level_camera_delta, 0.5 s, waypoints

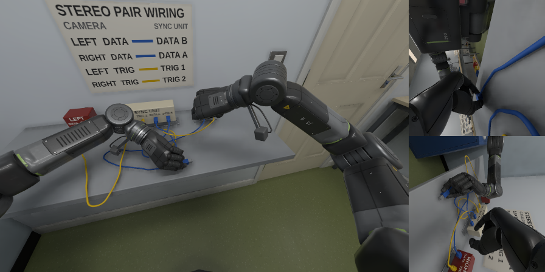R 3 264 400, -17 71 68, -97 0 -25, 10, tips 15 29 124, 15 65 125, 6 44 74, -10 40 66, -22 39 60. L -64 383 312, 70 64 31, -40 0 92, 1, tips 15 -36 124, 16 -61 126, 6 -44 72, -10 -41 64, -21 -39 58. Base. Camera 396, 2 65 76, 100 -2 0

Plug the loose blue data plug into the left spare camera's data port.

R500499500500500500499t500500500i500500500m500500500r500500500l500500500 L493476498500500501499t502486495i502516495m500500494r500500494l500500495 B500500500
